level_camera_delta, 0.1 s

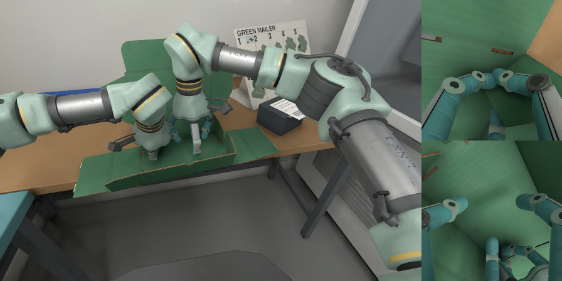R -49 346 433, 0 100 0, -72 0 -69, 68, tips 0 -41 147, 37 19 147, -37 22 147. L -165 388 440, -18 90 39, -89 -32 32, 1, tips 0 8 144, -1 -2 141, -14 5 147. Base. Camera 400, 0 62 78, 100 0 0

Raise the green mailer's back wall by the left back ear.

R536443505501487502501t500498500i500502500m500501500 L500517502497501500523t500480487i483512483m537508474 B500500500
